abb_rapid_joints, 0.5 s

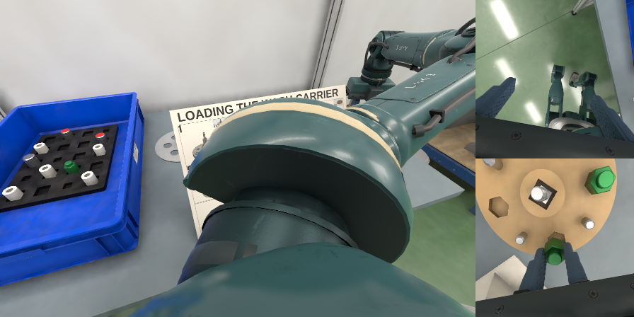R joints 71 139 -97 64 -68 78 -2, -122 -744 126, 0 -2 -100, -97 -23 1, 26. L joints 158 43 -121 99 138 -103 48, 353 220 407, 0 0 -100, 0 -100 0, 110. Torso joints 319. Base. Head -72 42. Camera 55 -80 473, 23 -71 -67, -95 -31 0
T_ROB_R: MoveAbsJ [71.2,139.3,-97.3,63.5,-68.5,78.4,-2.2], vmax, fine, tool0;
T_ROB_R: g_MoveTo 25.9;
T_ROB_L: MoveAbsJ [157.5,42.7,-121.0,98.7,138.1,-103.5,48.3], vmax, fine, tool0;
T_ROB_L: g_MoveTo 110.0;
Set_torso [318.6];
Set_base [0.0,0.0,0.0];
Set_head [-72.0,42.0];

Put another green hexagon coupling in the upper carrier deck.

T_ROB_R: MoveAbsJ [73.4,137.6,-99.9,60.4,-68.4,77.9,-3.5], vmax, fine, tool0;
T_ROB_R: g_MoveTo 1.3;
Set_base [0.2,0.0,0.0];
Set_head [-71.9,42.0];
